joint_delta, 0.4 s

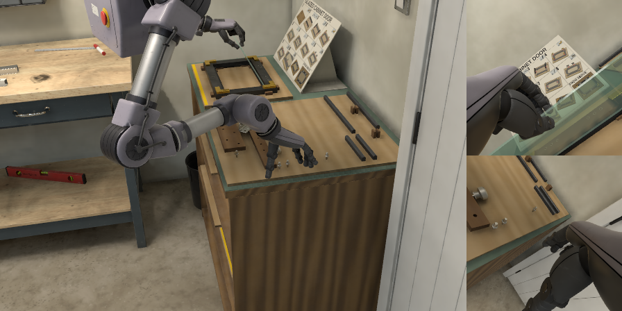R joints -42 14 136 0 -58 8, 257 -318 93, -1 -10 -100, 100 5 -2, 96, tips 15 -12 123, 26 105 124, 5 106 125, -16 106 122, -40 102 103. L joints 6 45 86 90 -37 -51, 572 454 161, 47 -20 -86, -77 37 -51, 5, tips 15 -37 125, 21 -57 126, 5 -56 125, -12 -43 56, -28 -40 51. Torso joints 598. Base. Camera -449 -1301 843, 42 75 -51, 86 -50 -4

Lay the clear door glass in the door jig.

L500500500500500500533t501520499i501486500m500483501r500502508l501502507
